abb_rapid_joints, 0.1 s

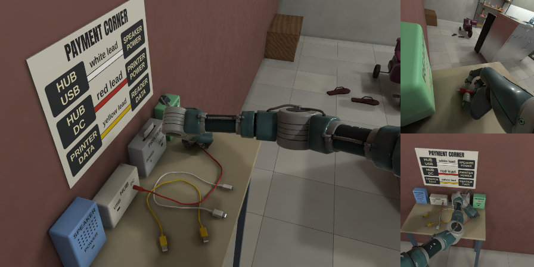R joints 68 28 -67 45 29 -102 143, 675 -379 -4, 28 -19 -94, -55 -83 0, 0, tips 17 35 106, 23 55 108, 7 44 67, -10 40 59, -21 40 53. Torso joints 680. Base. Camera 286 395 702, 34 -72 -61, -90 -43 0
MoveAbsJ [68.0,27.6,-66.8,45.0,29.2,-101.5,142.5], vmax, fine, tool0;
g_MoveTo 0.0;
Set_thumb [17.3,34.8,105.7];
Set_index [23.3,55.0,107.6];
Set_middle [6.6,43.5,66.6];
Set_ring [-9.7,40.2,59.0];
Set_little [-21.1,40.0,53.1];
Set_torso [680.3];
Set_base [0.0,0.0,0.0];

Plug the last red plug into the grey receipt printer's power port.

MoveAbsJ [68.1,27.7,-66.8,45.3,29.2,-101.7,142.5], vmax, fine, tool0;
Set_thumb [18.7,43.7,101.1];
Set_index [21.0,45.6,102.0];
Set_middle [6.6,43.5,63.6];
Set_ring [-9.8,40.7,57.3];
Set_little [-21.0,40.4,51.8];
Set_base [-0.1,0.0,0.0];
